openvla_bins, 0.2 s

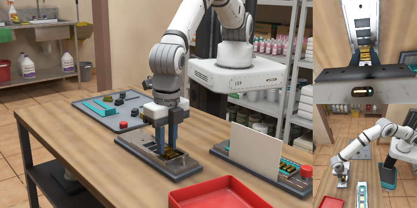R 25 108 848, 0 94 34, 79 -21 58, 26. Base. Camera 1316, 0 -94 -34

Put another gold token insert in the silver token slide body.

128 132 129 128 128 128 43 128 128 128
